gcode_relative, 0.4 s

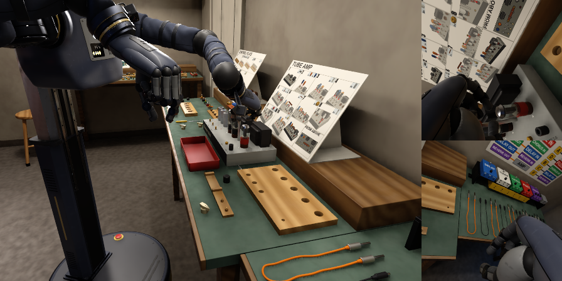R 460 -333 312, 0 0 -100, 100 0 0, 6, tips 15 32 124, 15 62 125, 6 43 74, -10 40 66, -21 39 60. L 555 96 172, -32 50 -81, -85 -53 0, 7, tips 17 -31 107, 18 -63 108, 6 -43 74, -10 -40 66, -22 -39 60. Base. Camera 655 -754 450, -22 90 -38, 97 24 0

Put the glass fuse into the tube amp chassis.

T1 G91 G1 X0.3 Y0.7 Z-0.2 A0.0 B0.0 C0.0 S6.2
T2 G91 G1 X-0.1 Y1.0 Z0.4
M100 (base) 0.0 0.0 -2.8
